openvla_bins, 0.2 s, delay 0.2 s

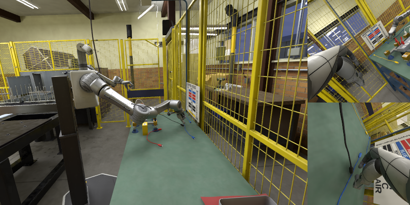R 263 176 1355, 48 86 17, 6 -23 97, 12, tips 16 31 122, 18 71 123, 7 47 80, -11 44 71. L -276 -158 1912, 50 86 8, -83 46 32, 13, tips 16 -30 122, 18 -71 123, 7 -47 81, -11 -44 72. Base. Camera 1369, -4 -97 -22

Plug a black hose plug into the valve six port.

125 136 130 128 132 129 30 128 128 128 128 128 128 128 128 128 128 128 128 128 128 128 128 128 128 31 128 128 128 128 128 128 128 128 128 128 128 128 128 128 128
